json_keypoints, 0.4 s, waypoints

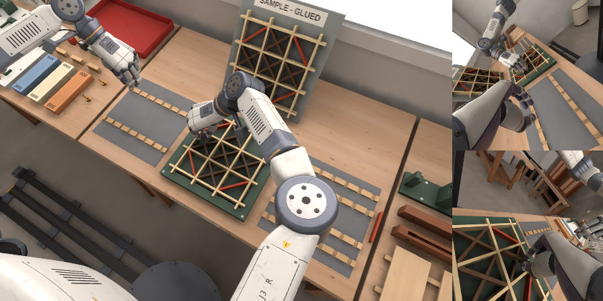R 544 98 49, -2 12 -99, -62 78 11, 0, tips 15 38 124, 16 54 126, 7 43 69, -10 40 61, -20 38 55. L 550 349 138, 0 0 -100, -2 100 0, 17, tips 15 -31 124, 24 -62 125, 6 -62 125, -10 -40 66, -21 -39 59. Camera 262 -197 740, 36 27 -89, 52 -85 -5
{"right": {"points": [546.3, 83.5, 168.0, 549.9, 90.0, 47.8, 537.6, 105.5, 50.0], "thumb": [14.7, 38.1, 124.5], "index": [16.2, 53.9, 125.9], "middle": [6.7, 43.1, 68.9], "ring": [-9.5, 39.9, 61.0], "little": [-19.9, 37.9, 54.7]}, "left": {"points": [550.5, 349.8, 257.9, 550.1, 367.5, 137.8, 550.7, 330.9, 138.0], "thumb": [14.9, -30.8, 124.3], "index": [23.8, -62.2, 125.2], "middle": [6.5, -62.4, 124.7], "ring": [-10.0, -39.9, 66.4], "little": [-21.5, -39.2, 59.4]}}

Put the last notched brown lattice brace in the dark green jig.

{"right": {"points": [547.5, 83.4, 162.4, 549.4, 88.7, 42.1, 537.1, 104.3, 44.3], "thumb": [15.9, 49.4, 120.7], "index": [18.1, 43.1, 121.9], "middle": [6.6, 43.1, 69.3], "ring": [-9.7, 40.1, 61.7], "little": [-19.6, 38.5, 55.1]}, "left": {"points": [550.4, 348.9, 258.4, 550.0, 366.6, 138.3, 550.6, 330.3, 138.5], "thumb": [14.8, -30.9, 124.3], "index": [23.9, -62.6, 125.4], "middle": [6.5, -62.3, 124.8], "little": [-21.1, -39.1, 59.0]}}
